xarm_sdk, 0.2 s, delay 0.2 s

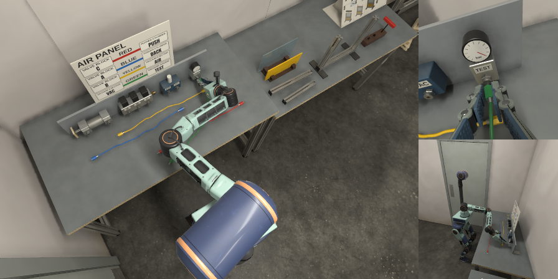R 679 -232 71, 81 4 -58, 4 -100 -1, 15. Base. Camera -42 223 1376, 30 -23 -93, -52 -85 4
arm.set_servo_cartesian([678.7, -232.2, 70.5, -179.0, -54.4, 1.2])
arm.set_gripper_position(89)
base.move(0.0, 0.0, 0.0)

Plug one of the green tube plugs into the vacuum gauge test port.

arm.set_servo_cartesian([687.1, -231.7, 71.1, -179.0, -54.6, 1.3])
arm.set_gripper_position(48)
base.move(0.0, -0.1, 0.0)
